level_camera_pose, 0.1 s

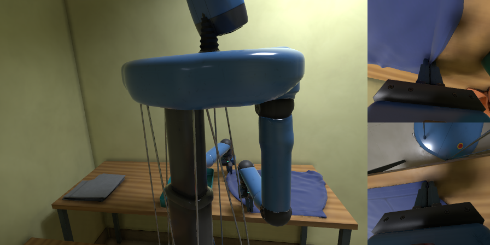R 283 730 1000, 8 100 -1, -98 9 19, 7. L 260 729 1398, 14 96 23, -97 9 21, 7. Base. Camera 746, -2 25 97, 100 7 0
R571683500508600499402509519007 L565682599514596523403509521007 B500500500

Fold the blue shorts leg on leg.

R571683500508600499402508519006 L565681600513596524403508521008
